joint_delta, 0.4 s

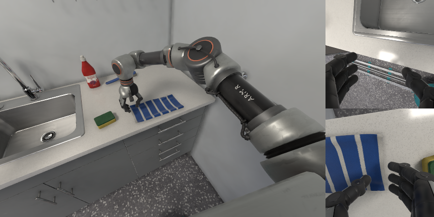R joints 100 0 -125 49 -58 72 121, 658 1 197, -1 1 -100, -15 99 1, 30, tips 0 -25 145, 23 23 147, 0 23 147, -23 23 146. L joints 109 77 -99 108 -109 107 -52, 462 531 312, 6 45 -89, 25 -87 -42, 80, tips 0 50 145, 23 -48 146, 0 -48 147, -23 -48 146. Torso joints 725. Base. Camera 129 -22 682, 68 -19 -71, -27 -96 0

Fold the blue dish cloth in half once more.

R471489490487472487507499t500500500i500500500m500500500r500500500 L499499500500500500502501t500500500i500500500m500500500r500500500 B500500500
